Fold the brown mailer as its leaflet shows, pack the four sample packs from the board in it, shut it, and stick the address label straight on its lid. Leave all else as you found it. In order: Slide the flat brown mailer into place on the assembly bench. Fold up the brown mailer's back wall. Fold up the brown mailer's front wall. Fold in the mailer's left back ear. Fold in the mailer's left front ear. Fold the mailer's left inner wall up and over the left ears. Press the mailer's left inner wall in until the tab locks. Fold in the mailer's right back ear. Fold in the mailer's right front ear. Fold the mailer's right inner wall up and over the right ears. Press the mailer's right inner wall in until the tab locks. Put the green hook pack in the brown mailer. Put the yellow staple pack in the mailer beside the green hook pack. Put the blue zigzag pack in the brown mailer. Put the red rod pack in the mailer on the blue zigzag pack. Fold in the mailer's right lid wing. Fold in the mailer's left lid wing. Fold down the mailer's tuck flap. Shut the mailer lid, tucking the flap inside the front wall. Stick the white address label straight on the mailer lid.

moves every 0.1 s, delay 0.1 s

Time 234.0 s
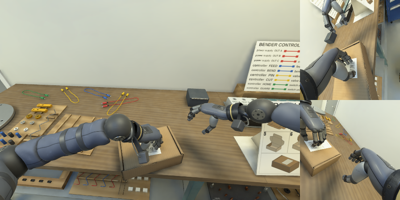C538 R551610344472595512437472573060t515509624i521584625m504584625r487585621l473587610e632549265 L503623324499600505417502444030t515475624i521430625m504431625r488430622l473428609e406594295

L497498493503496495500t500503500i500498500m500497500r500497500l500498500
L494496486506491491500t500511500i500490500m500489500r500489500l500489500
L492495483507489489500t500515500i500486500m500485500r500487500l500488500
R499499499 L493495482508489489500m500489500r500489500
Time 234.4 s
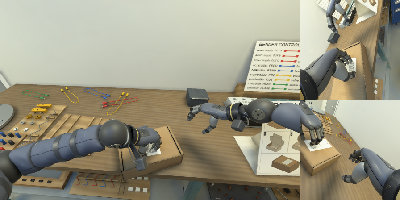C538 R551610344472595512437472573060t515509624i521584625m504584625r487585621l473587610e632549265 L501622320509599513424515436048t515484625i521422625m504421626r488421622l473419609e400598289

L494495482507489489500l500496500
L495498484506490490500l500497500e490515479
L496513487505492493500e491518476
L498527491503495495500e494519475
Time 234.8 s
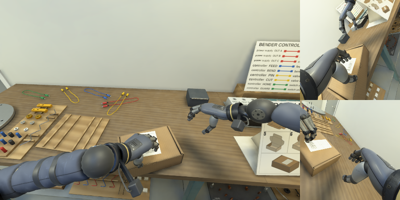C538 R551610344472595512437472573060t515509624i521584625m504584625r487585621l473587610e632549265 L499623313520595525438532428060t515491624i521416625m504416625r488416622l473414609e396606279

L497521502502498498500
L496507513
L495501518500500500500
L495500518
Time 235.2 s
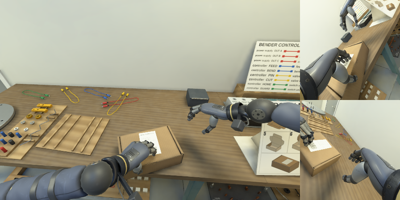C538 R551610344472595512437472573060t515509624i521584625m504584625r487585621l473587610e632549265 L498628316522594527440534428060t515492624i521416625m504416625r488416622l473413609e394607275

L495500518t500499500
L495496516
L497480507
L497464498t499498500
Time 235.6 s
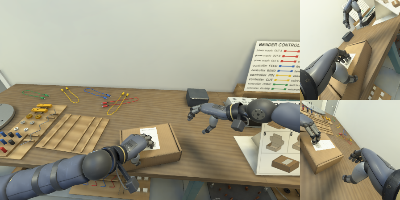C538 R551610344472595512437472573060t515509624i521584625m504584625r487585621l473587610e632549265 L496626323522594526440534427061t516492625i521416625m504416625r488416622l473413609e393603278

L483465496499499501500
L465476500497497502500
L454485502496496503500t500501500e465467480
L450489502496496503500
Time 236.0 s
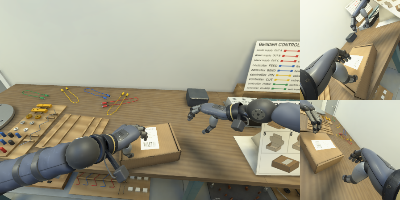C538 R551610344472595512437472573060t515509624i521584625m504584625r487585621l473587610e631549265 L485613323519595525442531425059t515490625i521416625m504416625r488416622l473413609e382591274

L449490503496496502500
L450491503496496503500
L450491503496496503500
L453492502496496502500
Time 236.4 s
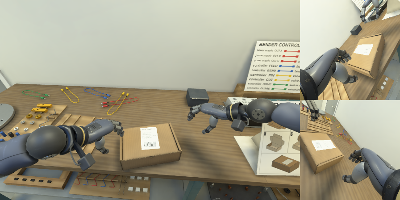C538 R551610344472595512437472573060t515509624i521584625m504584625r487585621l473587610e632549265 L463609324514597520446524420060t515491625i521416625m504416625r488416622l473413609e369577258

L471495501
hold
L500500501500500501500
hold
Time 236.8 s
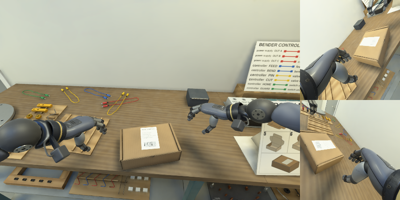C538 R551610344472595512437472573060t515509624i521584625m504584625r487585621l473587610e632549265 L452607324512598518447521418060t515491625i521416625m504416625r488416622l473413609e366572252

hold
hold
hold
hold
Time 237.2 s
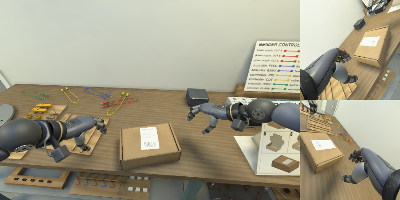C538 R551610344472595512437472573060t515509624i521584625m504584625r487585621l473587610e632549265 L452607324511598518447521418060t515491625i521416625m504416625r488416622l473413609e366572253

hold
hold
hold
hold
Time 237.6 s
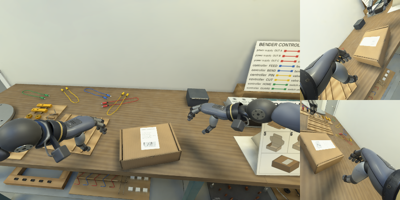C538 R551610344472595512437472573060t515509624i521584625m504584625r487585621l473587610e632549265 L452607324511598518447521418060t515491625i521416625m504416625r488416622l473413609e366572253

hold
hold
hold
hold
